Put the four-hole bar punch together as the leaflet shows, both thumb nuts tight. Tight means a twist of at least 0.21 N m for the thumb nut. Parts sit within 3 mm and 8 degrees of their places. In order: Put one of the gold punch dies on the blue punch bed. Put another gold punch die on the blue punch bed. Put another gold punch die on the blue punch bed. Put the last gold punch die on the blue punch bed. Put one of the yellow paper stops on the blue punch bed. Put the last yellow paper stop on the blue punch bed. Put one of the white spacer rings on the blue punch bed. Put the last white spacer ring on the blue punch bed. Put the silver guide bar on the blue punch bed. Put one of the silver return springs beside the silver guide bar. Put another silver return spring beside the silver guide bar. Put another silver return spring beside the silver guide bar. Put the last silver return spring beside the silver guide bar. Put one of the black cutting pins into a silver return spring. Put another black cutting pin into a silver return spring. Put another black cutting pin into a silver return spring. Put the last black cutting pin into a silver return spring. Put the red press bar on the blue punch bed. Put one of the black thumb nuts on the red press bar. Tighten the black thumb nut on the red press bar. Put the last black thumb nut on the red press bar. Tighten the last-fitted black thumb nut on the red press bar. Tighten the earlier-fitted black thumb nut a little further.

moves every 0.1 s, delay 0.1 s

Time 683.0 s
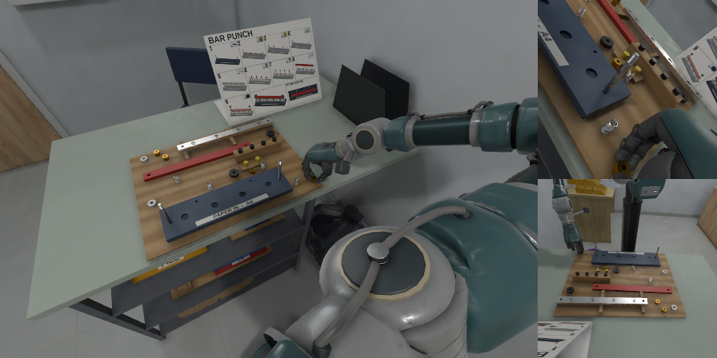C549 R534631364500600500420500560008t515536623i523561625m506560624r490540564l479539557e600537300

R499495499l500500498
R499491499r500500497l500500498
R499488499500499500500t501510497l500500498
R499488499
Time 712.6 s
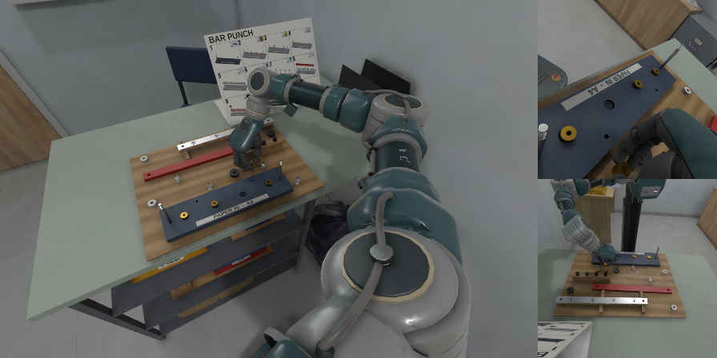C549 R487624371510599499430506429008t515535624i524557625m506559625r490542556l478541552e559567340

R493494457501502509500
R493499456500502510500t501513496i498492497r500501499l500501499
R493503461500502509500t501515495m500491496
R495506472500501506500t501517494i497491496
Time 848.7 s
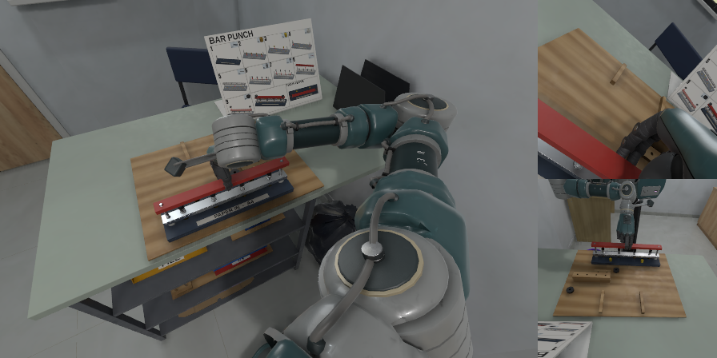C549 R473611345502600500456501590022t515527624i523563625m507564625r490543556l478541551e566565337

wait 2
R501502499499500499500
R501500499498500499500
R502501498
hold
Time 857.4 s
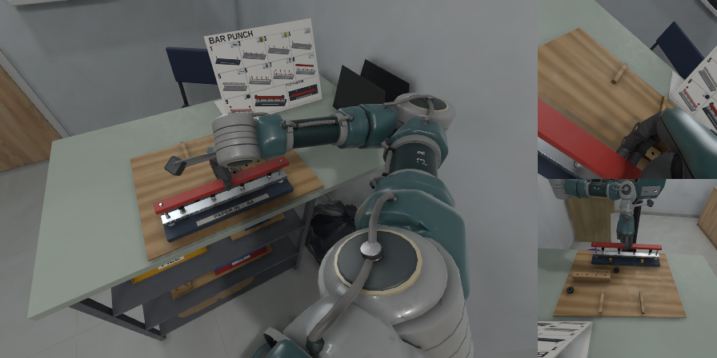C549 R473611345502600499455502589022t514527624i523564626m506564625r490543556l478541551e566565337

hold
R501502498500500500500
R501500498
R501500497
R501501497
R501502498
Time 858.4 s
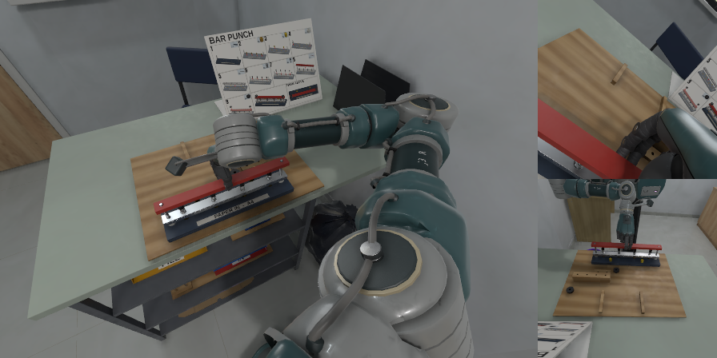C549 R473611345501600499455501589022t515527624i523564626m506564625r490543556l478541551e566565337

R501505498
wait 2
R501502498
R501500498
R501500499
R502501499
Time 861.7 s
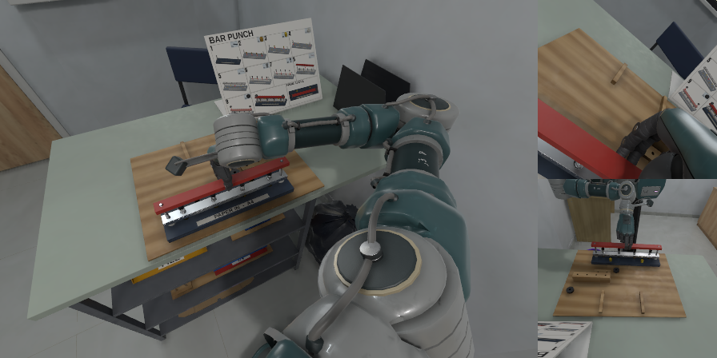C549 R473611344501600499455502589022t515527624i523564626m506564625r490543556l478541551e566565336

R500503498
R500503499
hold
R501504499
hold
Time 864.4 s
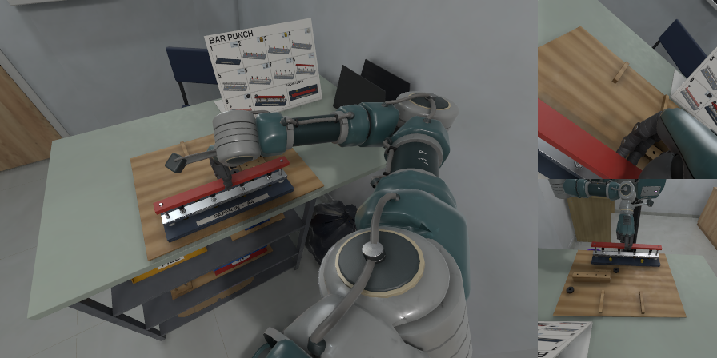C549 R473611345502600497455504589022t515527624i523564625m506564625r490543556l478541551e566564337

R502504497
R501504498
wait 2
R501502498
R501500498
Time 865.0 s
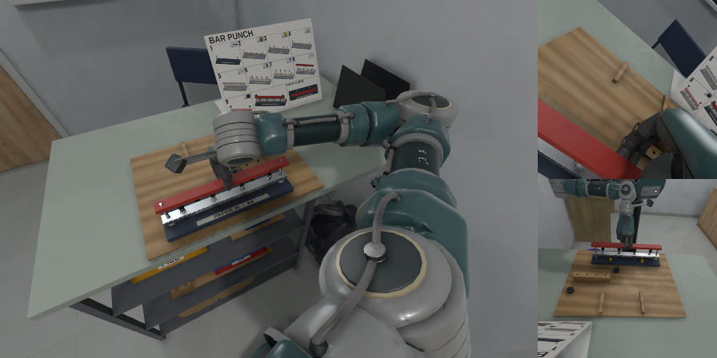C549 R473611345502600497455503589022t515527624i523564625m506564625r490543556l478541551e566564337

R501500497
hold
R501501497
R502502498
R501503499
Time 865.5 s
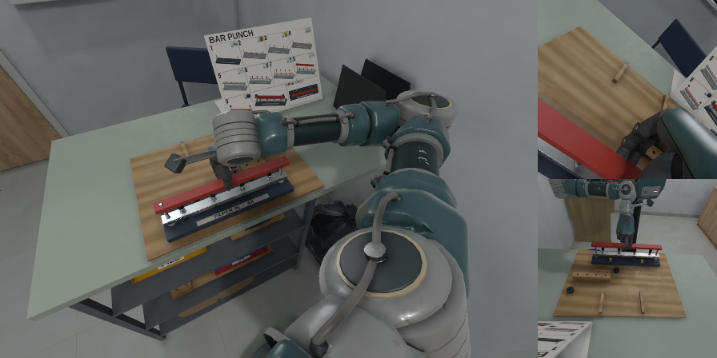C549 R473611344502600497455504589022t515527624i523564626m506564625r490543556l478541551e566564337

R500503499
R500504499
R501504498
R501504498
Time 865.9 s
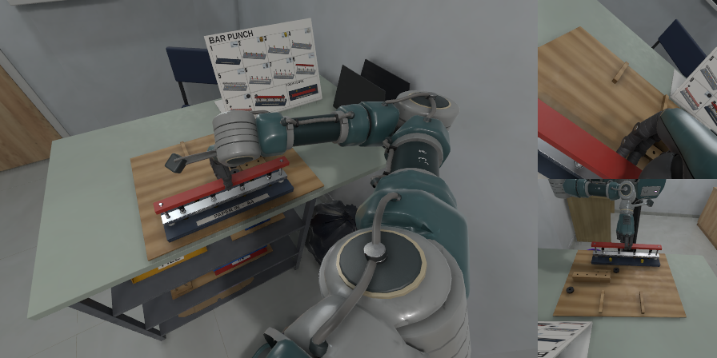C549 R473611345502600497455503589022t515527624i523564625m506564625r490543556l478541551e566564337

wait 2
R501502498
R501500498
R502500498
R502501497
R501502497
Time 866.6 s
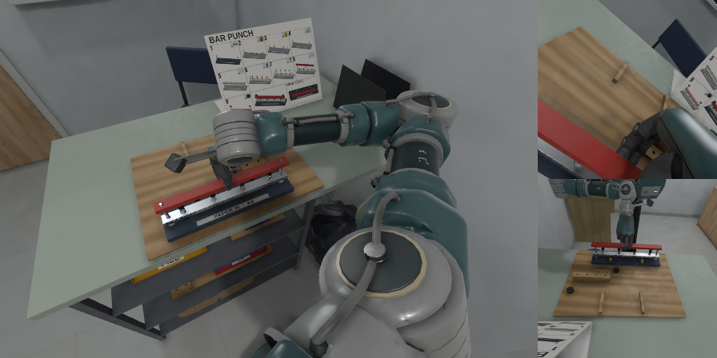C549 R473611344502600497455504589022t515527624i523564626m506564625r490543556l478541551e566564337

R500503498
hold
R500504499
hold
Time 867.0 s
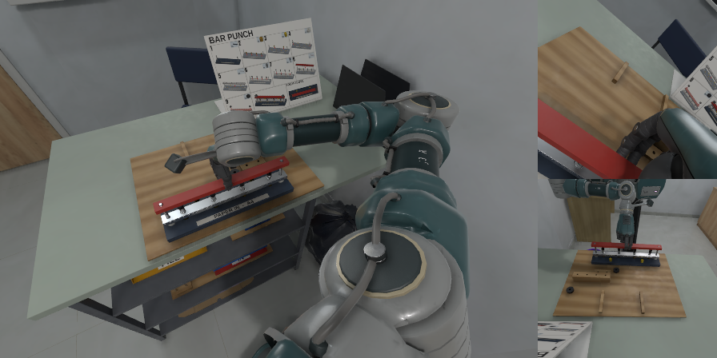C549 R473611345502600497455503589022t515527624i523564626m506564625r490543556l478541551e566564337

R501504498
hold
hold
R501500498
R500497498501499500500
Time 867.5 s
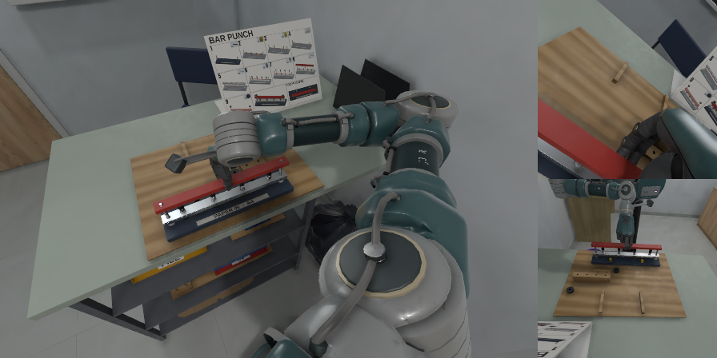C549 R473611345502600497455503589022t515527624i523564625m506564625r490543556l478541551e566564337

hold
R499498497
R499499497
R499500497500500500500
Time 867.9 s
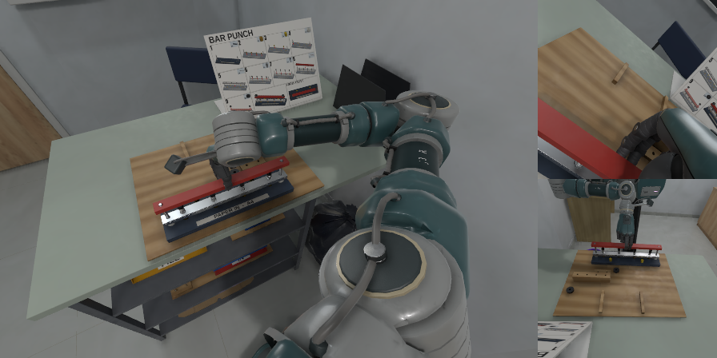C549 R473611344502600498455503589022t515527624i523564626m506564625r490543556l478541551e566564337

R500500498
R501500498
hold
R502500499
hold
R502500499
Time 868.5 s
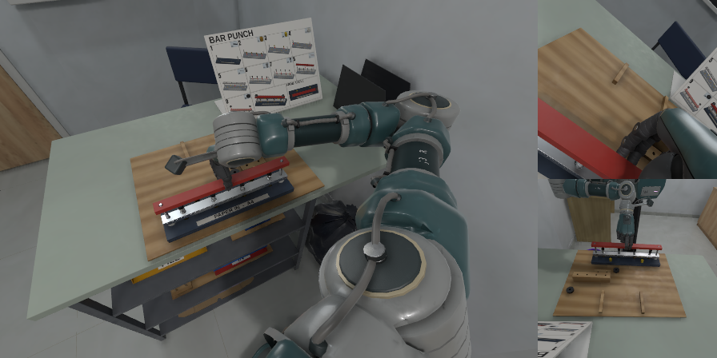C549 R473611344502600498455503589022t515527624i523564626m506564625r490543556l478541551e566564337

R502501499
R503501499
R502501499
hold
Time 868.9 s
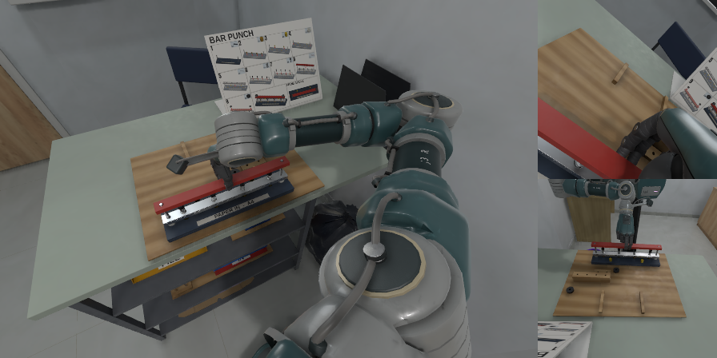C549 R474611344501600498454502589022t515527624i523564626m506564625r490543556l478541551e567564336

R501502499
R500503499
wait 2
R500501498
R500499498
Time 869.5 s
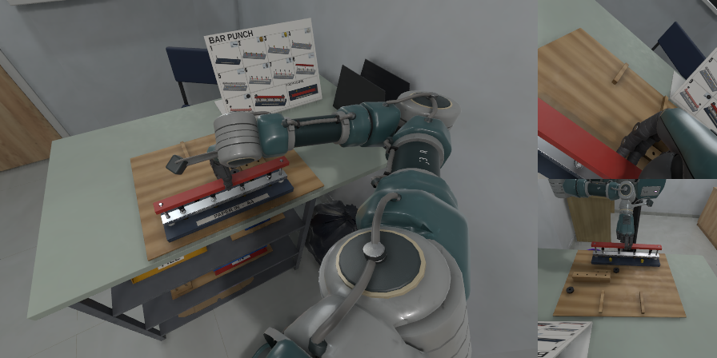C549 R473611345501600498455502589022t515527624i523564626m506564625r490543556l478541551e566564337

R500499498
R499499498
R499499497
R498500497
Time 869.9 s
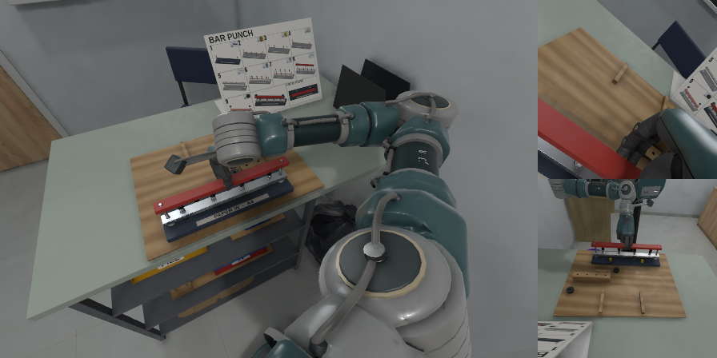C549 R473611344502600498455503589022t515527624i523564626m506564625r490543556l478541551e566564337

R498500497
R498500497
hold
hold
hold
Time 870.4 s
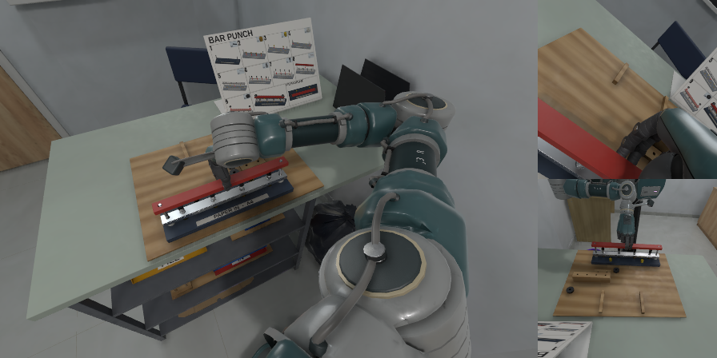C549 R472611344502600498455503589022t514527624i523564626m506564625r490543556l478541551e565565337

R499500498
R500500499
R501500499
R501500500
R500500501
hold
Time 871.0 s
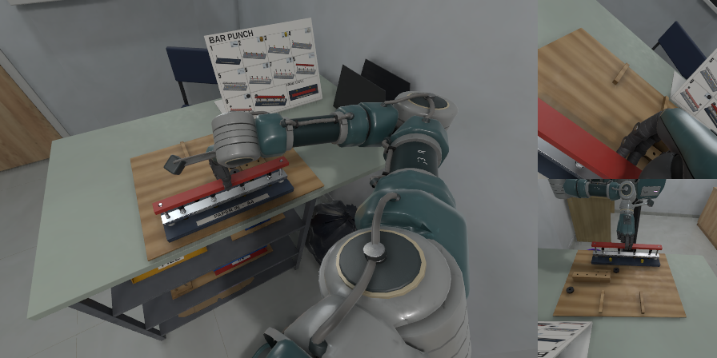C549 R473611344502600498455503589022t514527624i523564626m506564625r490543556l478541551e566564337

R499500501
hold
hold
R499500500500500501500
R499501500
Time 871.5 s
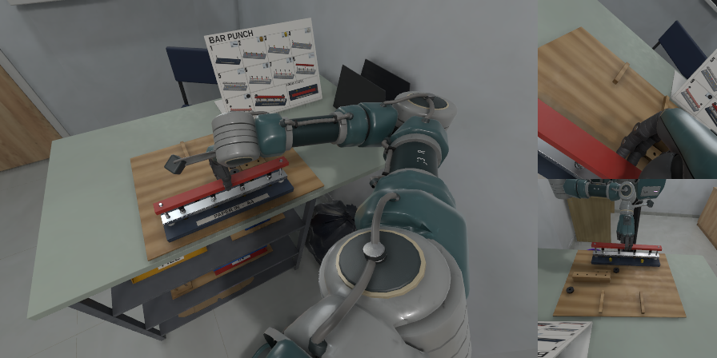C549 R473611345502600498455503589022t515527624i523564626m506564625r490543556l478541551e565565337

R500502500501500501500
R500502500
R500502500
hold
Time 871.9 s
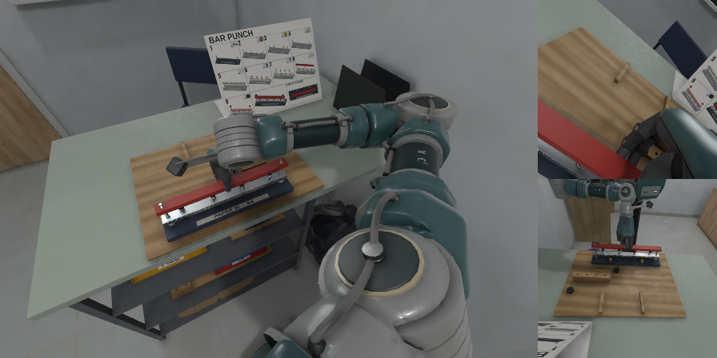C549 R473613345501600498454502589022t515526624i523563626m506564625r490543556l478541551e566565337

R500500500
hold
hold
hold
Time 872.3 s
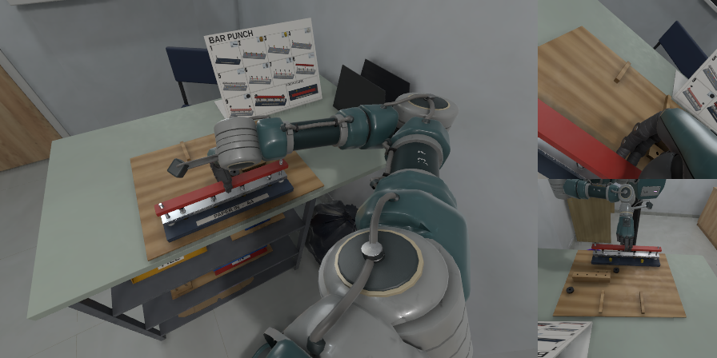C549 R473613345501600498454502589022t515526624i523563626m506564625r490543556l478541551e566565337

R500500499t501516496i500492498m500494498
R501500499t500499500i500499500m500499500
R501500499i500501500m500501500
Rt500497500i499503500m500503500
Rt500497500i500504500m500504500
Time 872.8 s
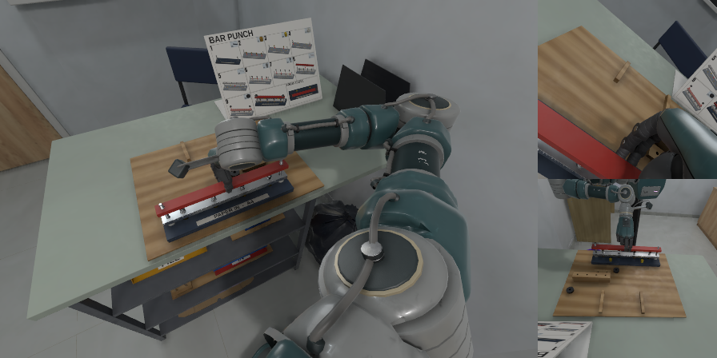C549 R473614345501600498455502589022t515526624i523563626m506564625r490543555l479541551e566565336

R500498499t500496500i500504500m500504500
R500491499t500493500i500509500m500508500r500500503l500500502
R501484503500499500500t500493500i500510500m500509500r500499504l500499503
R506484515500498500500r500498507l500498506
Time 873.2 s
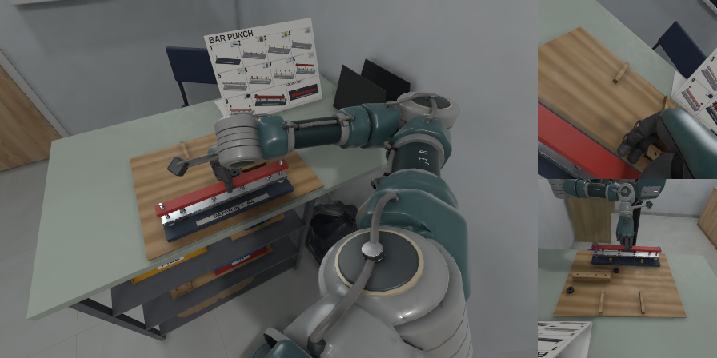C549 R473612345501600498454502589035t514520624i523571626m506571625r490543557l478541552e567564336

R512488530500498500500t500498500i501503500r500499504
R517493541501497500500l500500503
R519495545501497501500m500501500r500500502l500500502
R520498547501497501500
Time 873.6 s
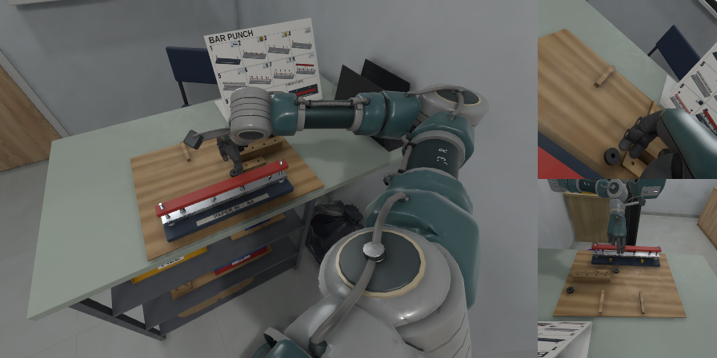C549 R478607359501600498451502587044t514517624i524576626m506576625r490542562l478540557e572559333

R520500548501497500500r500500502l501499502
R520502548501496500500r500500502
R520504548501496500500
R520506548501497501500r500499501
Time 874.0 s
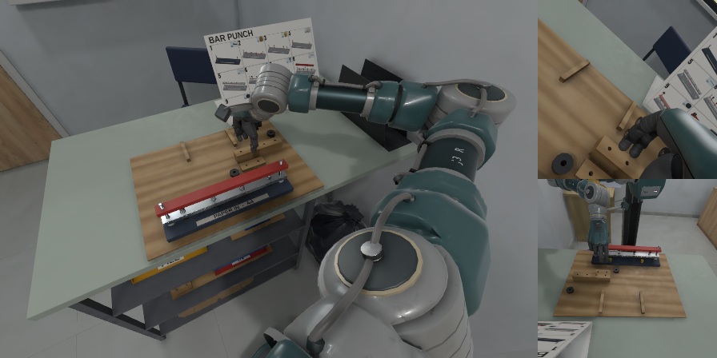C549 R486608379501600499446501584044t514517624i524576626m506576625r490541565l479539559e577556330

R520508547501497501500r500499501
R519511546501497500500
R519514545501497500500
R517518542501497500500
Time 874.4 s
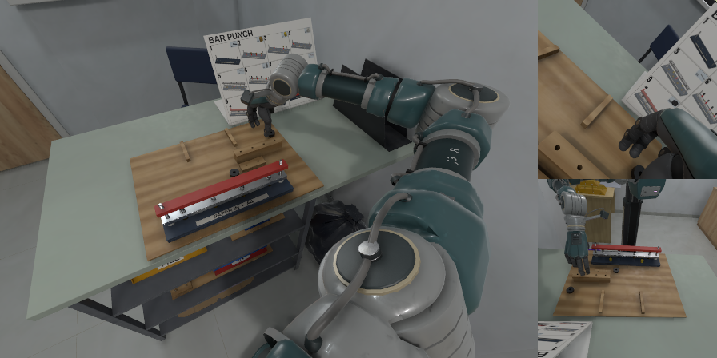C549 R495612400500600499442501582044t514517624i524576626m506576625r490540566l479539559e576557331

R516520538501497500500
R513522529501497500500
R509523521
R505520511501499500500e491505505
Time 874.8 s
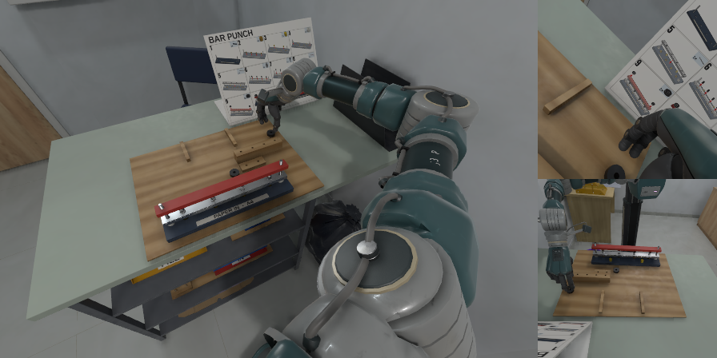C549 R501621415500600499439501579044t514517624i524576626m506576625r490540566l479539559e571562334

R502514504e495503502
R501506500e497502502
hold
hold
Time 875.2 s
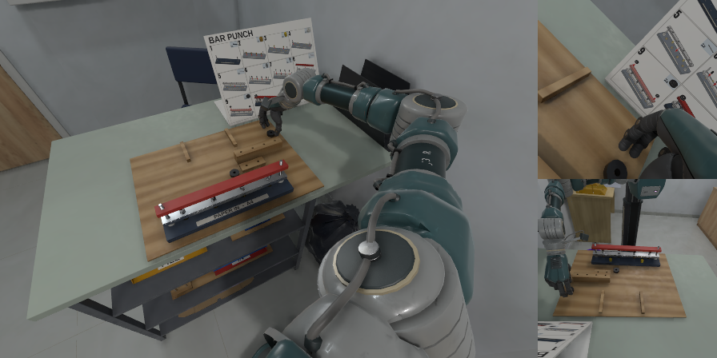C549 R502627417500600500438500579044t514517624i524576626m506576625r490540566l479539559e568564335

hold
R500501498
R500504499
R500507499
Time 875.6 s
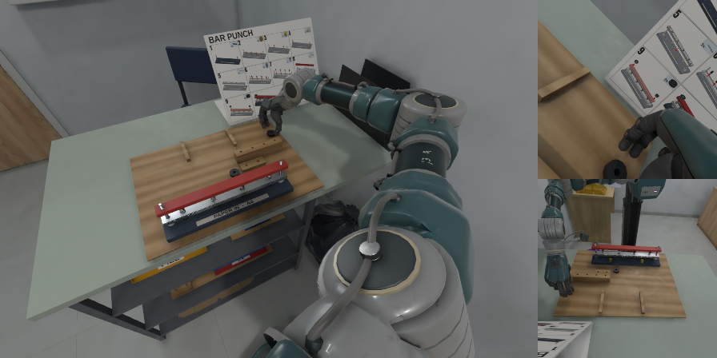C549 R502627417500600500438500579044t514517624i524576626m506576625r490540566l479539559e569564335

R500509499500499500500t501503500i500497500m500498500
R500507498t501505500i500494500m500496500
R500504498m500496500
Rt500504500i500494500m500496500
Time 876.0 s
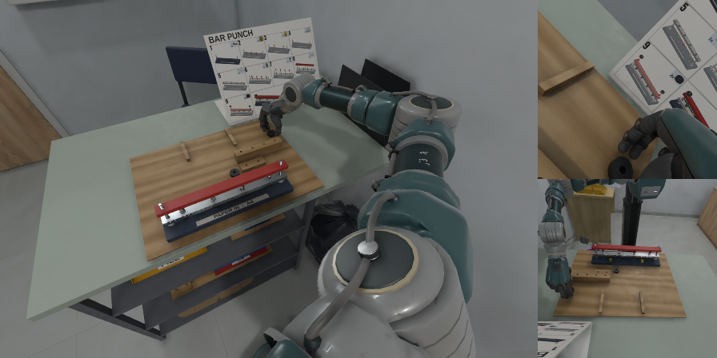C549 R502631417500600500438500578038t515520624i524572626m506574625r490540566l479539559e568565335

Rt500503500i500494500m500496500
R500499499t500503500i500494500m500496500
R500499499501501500500t500503500i500494500m500496500
Rt500504500i500494500m500496500
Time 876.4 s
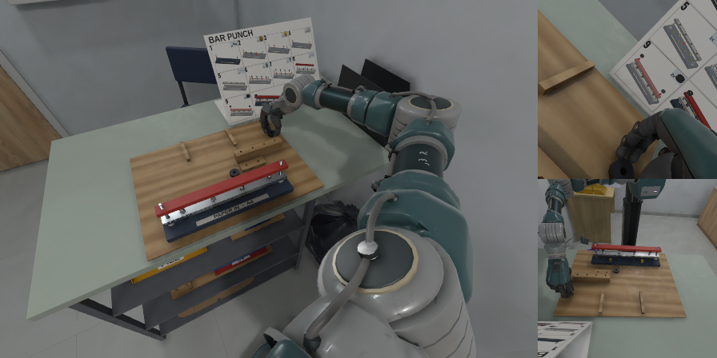C549 R502631417500600500438500578028t515524624i524565626m506569625r490540566l479539559e568565335

R500498498500500500500i500494499m500496500
R500496499t500499500i500500499m500496500
R500492499t500498500m500496500
R500489498m500495500
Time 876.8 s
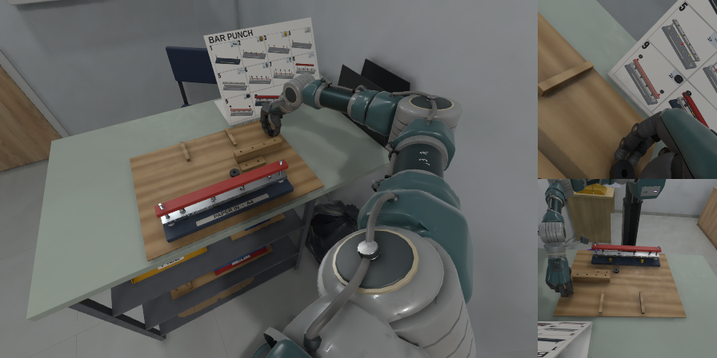C549 R502630417500600500438500579024t515524624i524562625m506564625r490540566l479539559e568565335

R500487498t500506499i499498500m500499499
R500489499t501515497i499494499m500497498r500500498l500501498
R499492499t502522495i498490498m500494497r500500497l500500497
R499495499t501520494i499491497m500491496
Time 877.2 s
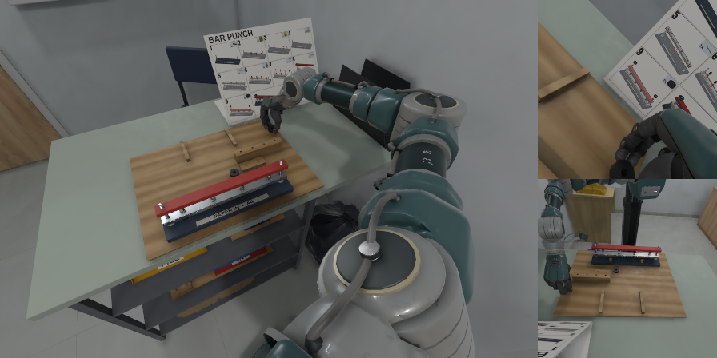C549 R502626417500600500438500579021t515526624i524561625m506564625r490540565l479539558e569564335

Rt500513497i499492498m500493498r500500497l501500497
Rr500500497
Rl501501498
R500498498500498500500m500493497r500500497l500500498
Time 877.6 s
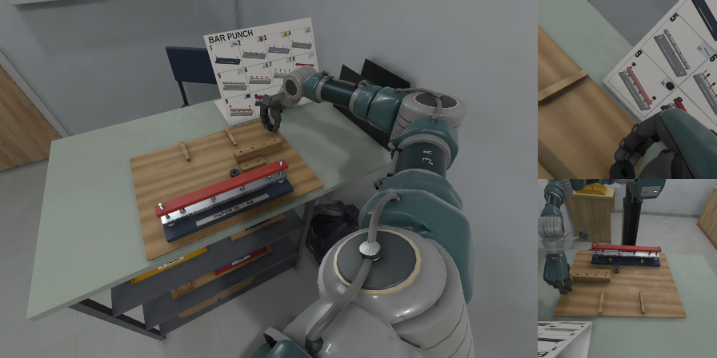C549 R502625418500600500438500579020t515527624i524561625m506564625r490540561l479539555e568564335

R500490496500492500500
R501481494500484500500r500501497l500500498
R502473491500475500500
R502470486500468500500
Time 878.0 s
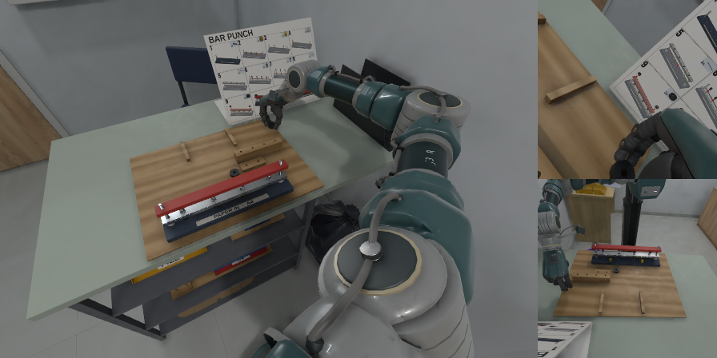C549 R502620416500600500426500568020t515526624i524560625m507564625r490541558l479540553e569563335

R502471481500465500500t501515496m499493497r499501499l500501499
R502474477500464500500t502517495i498492497m499492497r499501499
R503477474500464500500t502519495i498491497m499491497l500501499
R503480471500464500500t502520494m500491496r500501499l500501499
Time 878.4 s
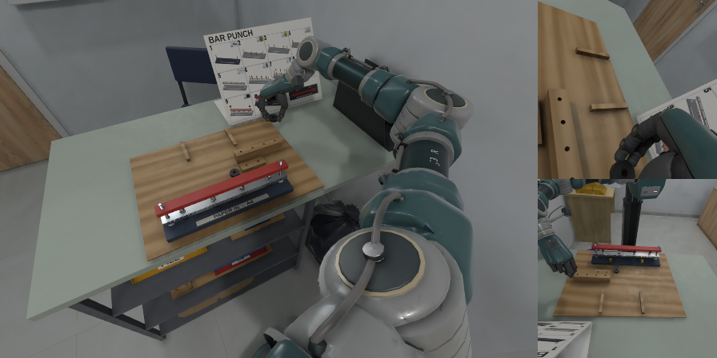C549 R503609409500600501403500524020t515527624i524560625m506563625r490542557l479541552e569562335

R504483470499464500500
R503485469499464500500r500501499
R503488467499465500500
R504490466499465499500
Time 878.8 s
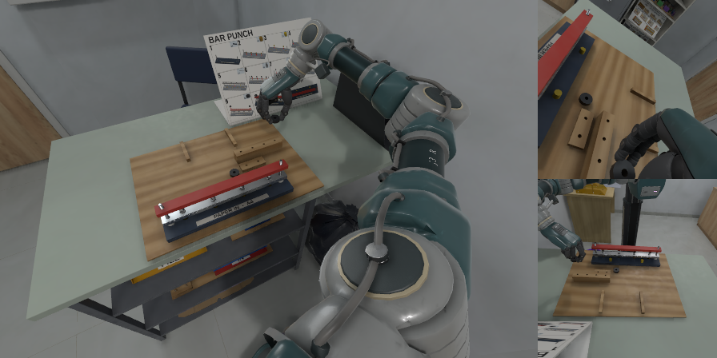C549 R504602397499600501404499473020t515527624i524560625m506563625r490543556l478541551e567562336

R504493465499464499500
R503495465500464499500e494499504
R504497465500465499500
R505498465500465499500
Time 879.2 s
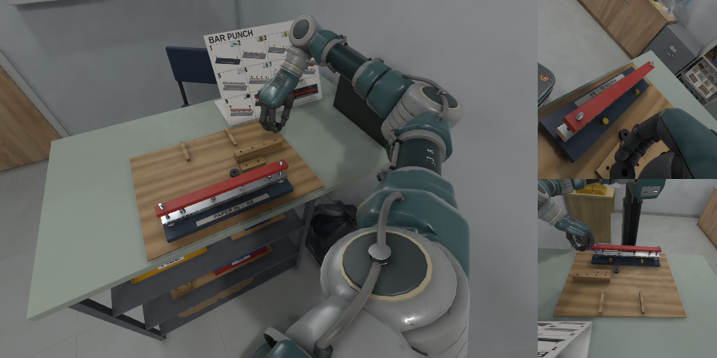C549 R506600383499600501430500429020t515527624i524560625m506563625r490543556l478542551e566562337

R505501465499464499500
R505503466499464499500
R504507467499465499500
R503509469500468499500e501497500
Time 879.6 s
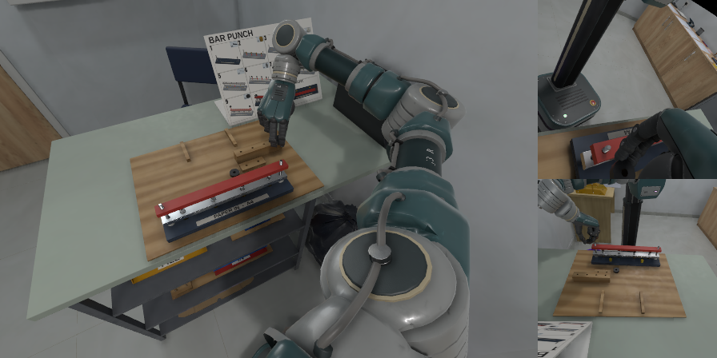C549 R508600369499600501474500404020t515527624i524560625m506563625r490543556l478542551e566562337

R502510477500476499500e501495500
R502509486500484499500
R501507493499492499500
Rt501513497i499493498m499493498
